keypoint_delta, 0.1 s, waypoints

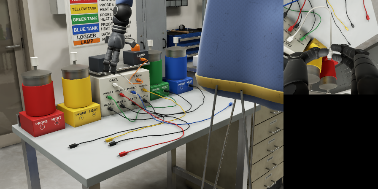R -145 313 1406, -24 97 -6, -9 -8 -99, 6, tips 0 -17 158, 15 9 161, -15 14 160. Base. Camera 575, -1 28 96, 100 3 0

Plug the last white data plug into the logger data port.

R521492527501500500492500514t500507496i500494496m500493496 B500500501
